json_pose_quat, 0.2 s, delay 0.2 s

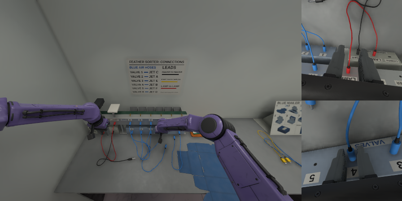R 632 -80 59, 38 0 -93, 1 100 0, 24. L 502 282 250, 13 -1 -99, 9 100 0, 29. Base. Head 0 38. Camera 137 0 786, 79 0 -62, 0 -100 0
{"right": {"position": [0.632, -0.080, 0.059], "rotation": [0.192, 0.003, 0.981, 0.002], "gripper": 0.024}, "left": {"position": [0.502, 0.282, 0.250], "rotation": [0.066, 0.046, 0.997, -0.003], "gripper": 0.029}, "base": [0.000, 0.000, 0.000], "head": [0.000, 0.665]}

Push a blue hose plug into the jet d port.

{"right": {"position": [0.632, -0.079, 0.061], "rotation": [0.190, 0.004, 0.982, 0.002]}, "head": [-0.001, 0.664]}
